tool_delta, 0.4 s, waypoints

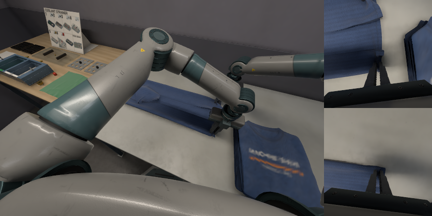R 362 548 449, 0 100 1, 92 0 -40, 11. L 277 548 241, 1 100 0, 92 -1 -39, 10. Base. Camera 565, 0 81 59, 100 0 0

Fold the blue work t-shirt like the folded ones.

R500496502501498500494 L500494503501500500497 B500500500
